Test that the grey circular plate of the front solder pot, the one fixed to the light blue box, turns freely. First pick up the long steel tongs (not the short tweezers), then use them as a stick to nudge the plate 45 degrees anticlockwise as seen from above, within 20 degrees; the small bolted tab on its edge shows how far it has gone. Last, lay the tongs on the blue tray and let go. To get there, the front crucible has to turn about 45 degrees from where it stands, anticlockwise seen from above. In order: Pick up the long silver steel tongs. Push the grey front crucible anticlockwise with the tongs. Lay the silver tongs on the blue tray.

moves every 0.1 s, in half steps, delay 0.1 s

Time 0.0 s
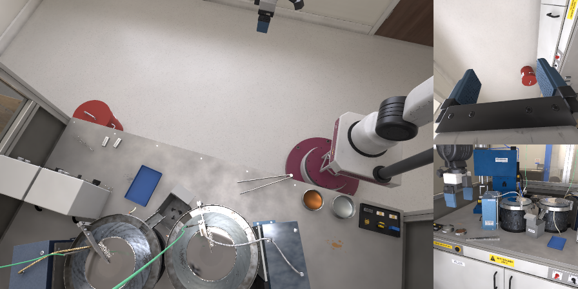C569 R541671437500600500471500404094e680578379

hold
R500502496500496500500
R501506488500490498500
R500512476500480496500
R501518464499470494500
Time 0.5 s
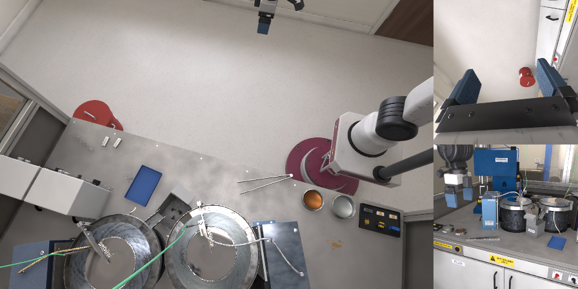C569 R541672434502600500478500402094e679579378

R500522458499466492500
R500524458499464492500
R500526458499460492500
R502524456499460492500
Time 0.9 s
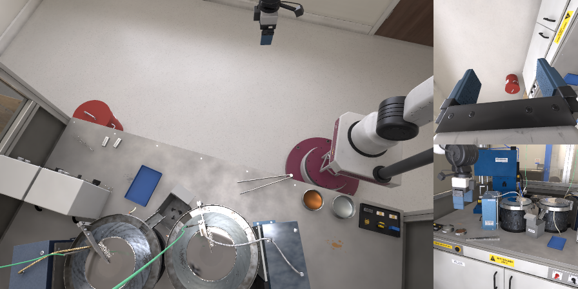C569 R541677427507600500501500400094e679579378

R502524454501462492500
R502526456501462492500
R502528456501462492500
R500526454501462492500
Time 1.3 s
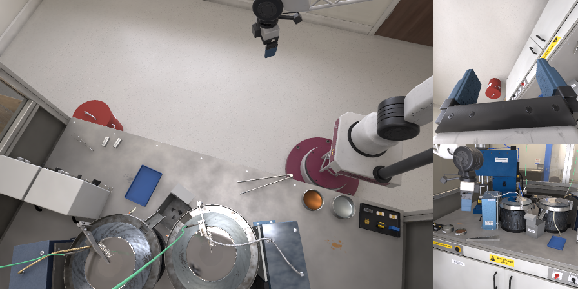C569 R542683416513599504533500406094e677579376

R500524454503460492500
R500526456503460492500
R500526456505462493500
R498524456505462493500
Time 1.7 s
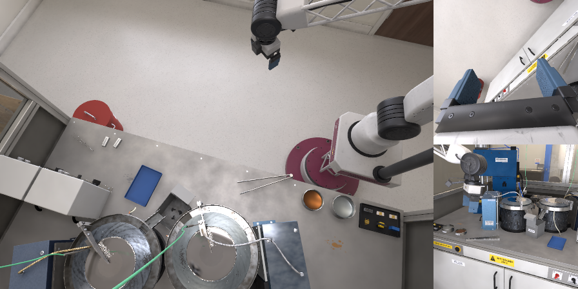C569 R541688408516598510556500417094e676579376

R498522458505462493500
R498524458505462493500
R498524456506462495500
R498524456506460495500
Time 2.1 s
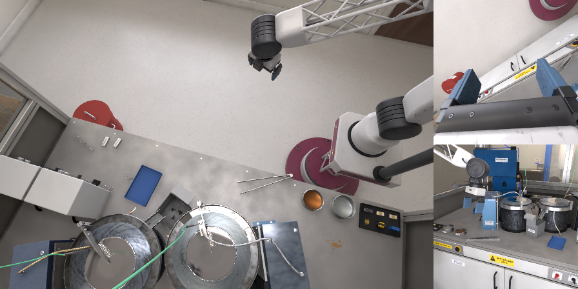C569 R541693397516597520579500439094e675580374

R498526456506460495500
R498526456506462495500
R498526458508462497500
R498526456508462497500
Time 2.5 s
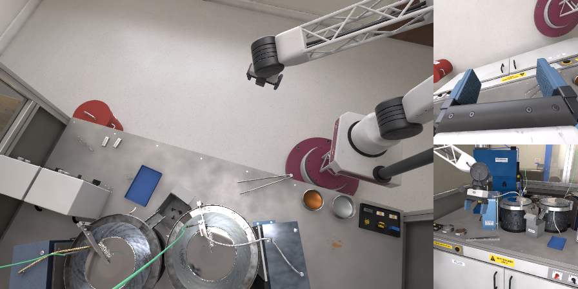C569 R540699388512595529593500464094e674580372

R500528456508462497500
R498528456508460499500
R498526454508460499500
R498526452508462499500
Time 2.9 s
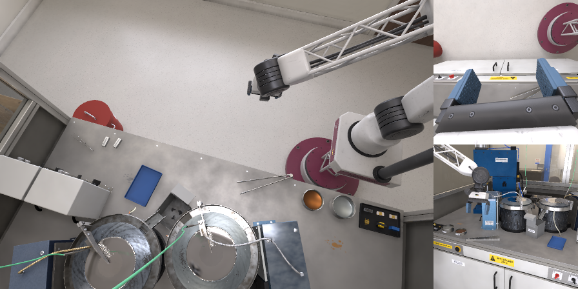C569 R540704380505593536599500489094e674581370

R498530454508462501500
R498532454508462501500
R496532452508462501500
R494532454508462501500
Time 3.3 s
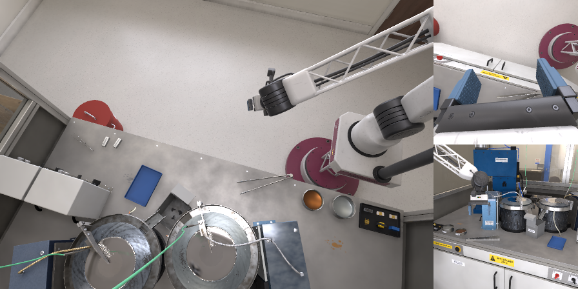C569 R540710370493591542599500516094e674581369

R494536454508460503500
R496538452508460503500
R496538452508462503500
R496536452507462505500
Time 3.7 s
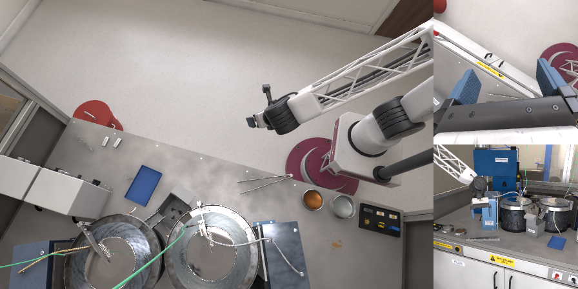C569 R538718359478587544588499547094e672582366

R496536452507460505500
R498536452507460507500
R496538450507462507500
R495542448507462507500
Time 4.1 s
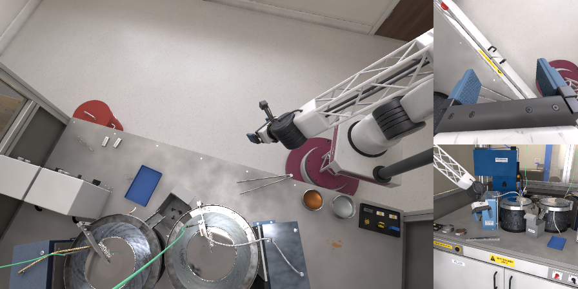C569 R537726348462583540572499570094e671584364

R495546448507462507500
R495544448505462510500
R495544446505460510500
R497544446505460510500
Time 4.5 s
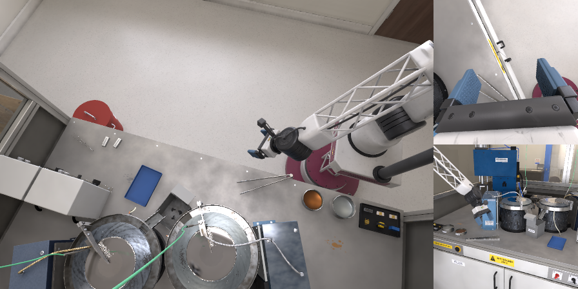C569 R536736337447579531549499587094e668587361

R495546448503462510500
R495546448503462510500
R495546448501462510500
R495546448501462512500
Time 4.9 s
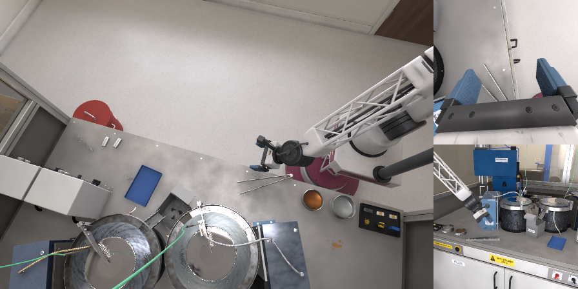C569 R536746326435575516523499597094e665593359

R498544450501462512500
R500542452499464510500e512554503
R500540456499466510500
R500536458499468508500
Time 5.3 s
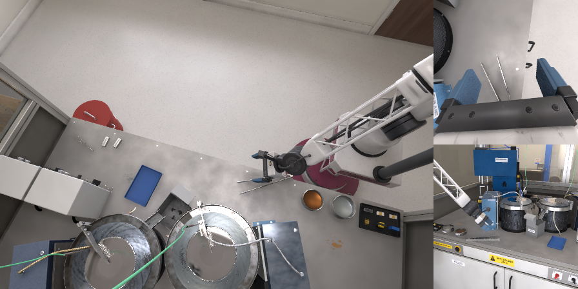C569 R535754316429570501500499600094e666601358

R500530460499472508500e531566513
R499524466497478508500
R500520476497482506500
R501512486
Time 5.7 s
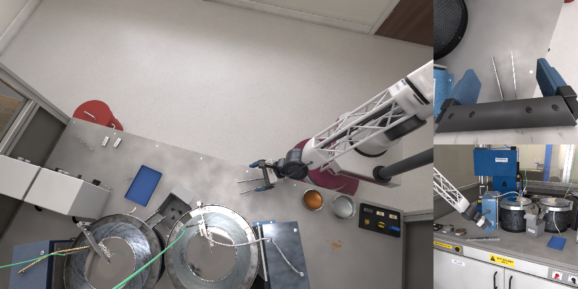C569 R536761308426566485480500598094e673617361

R500504496500496502500
hold
hold
R502514500498500502492
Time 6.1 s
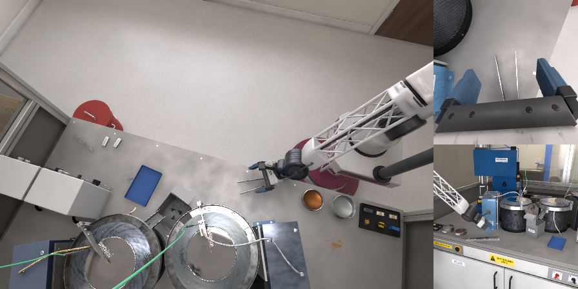C569 R536762308426565484478499598094e674619362

R504532498499500506476
R506552497497500510500
R506564497497500510472e514578505
R506562497497500508500e496556496
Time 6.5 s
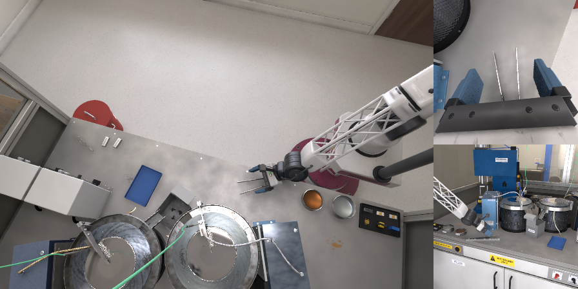C569 R536771307423561483478500598071e677632363

R504552498499500506500e481530490
R504540500e479516490
R502530502e479508492
R498514500
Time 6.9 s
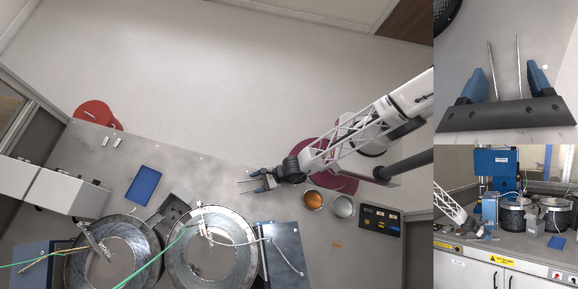C569 R537780307421559483478500598066e673636361

R498504500
hold
R500500500500500500460
R500500500500500500460
R500500500500500500460
hold
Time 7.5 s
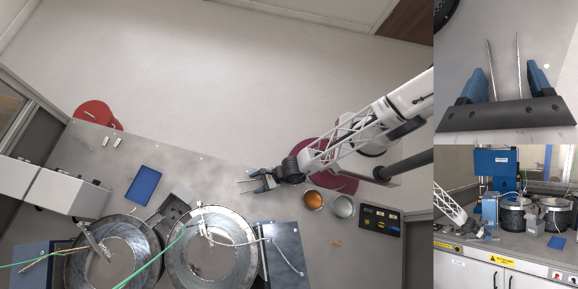C569 R537781307421559483478500598066e672636360

hold
R500500500500500500460
R500500500500500500490
R500500500500500500490
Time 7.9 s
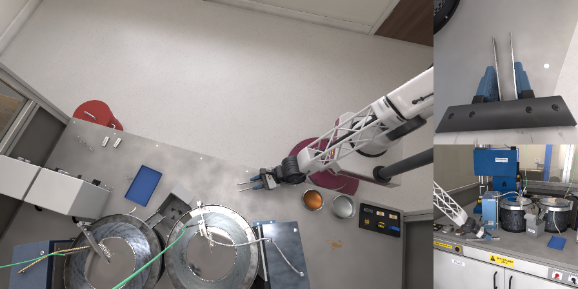C569 R537781307421559483478500598026e672636360

R500500500500500500490
R500500500500500500492
R500500500500500500494
R500500500500500500491
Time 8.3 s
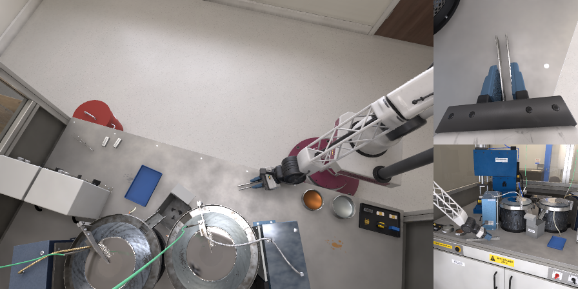C569 R537781307421559483478500598018e672636360

R500500500500500500491
R500500500500500500493
R500500500500500500495
R500500500500500500495
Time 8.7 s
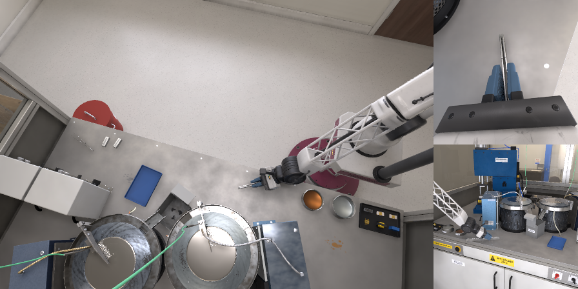C569 R537781307421559483478500598009e672636360

R500500500500500500495
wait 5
R500482498502504496500
R502464496501508492500
R499452492503510488500e474426484
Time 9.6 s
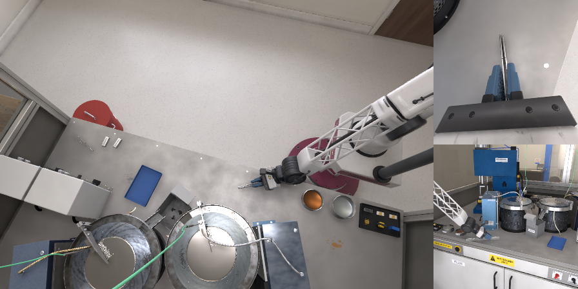C569 R537778307422560484480500598009e671631359

R499448488503512486500e470422481
R497446486503514484500e466418477
R497450486502514482500e464420475
R497456486502514482500
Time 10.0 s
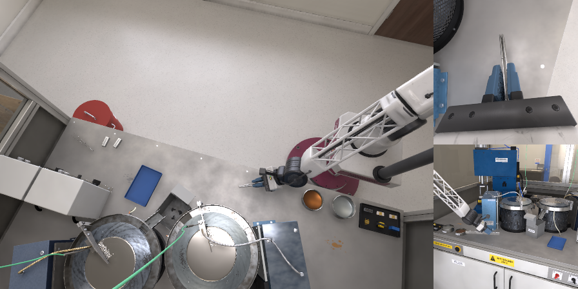C569 R537769305426567491487500599009e667619357

R497460484501514484500e461430473
R497462484501514484500e466438475
R496460482501516484500e468440477
R496458482500516482500e470444477
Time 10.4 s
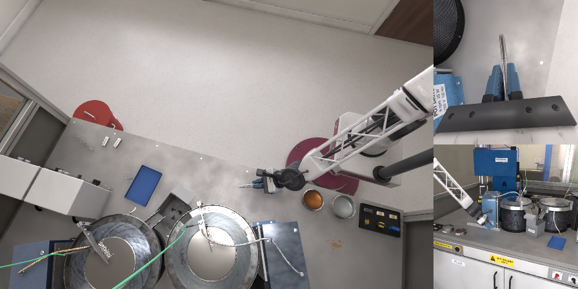C569 R536760302434575498497500600009e660605352

R494458480500516480500e474450480
R494456478498518480500
R492452479498520480500
R492450479498520478500
